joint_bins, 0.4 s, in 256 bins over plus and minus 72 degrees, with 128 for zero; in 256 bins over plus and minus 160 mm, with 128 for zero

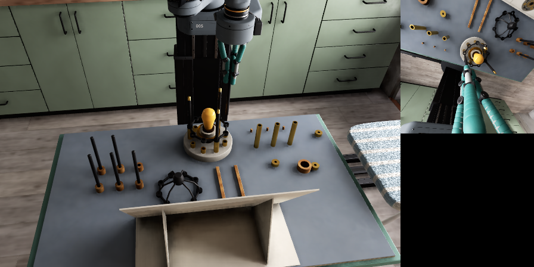R joints 28 -60 12 130 -12 45 -48, 424 59 274, -1 -1 -100, 92 -38 0, 9. Torso joints 879. Base. Camera 1279 -61 863, -72 3 -69, 3 100 1

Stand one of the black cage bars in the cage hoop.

129 127 136 132 132 115 132 12 128 128 128 128
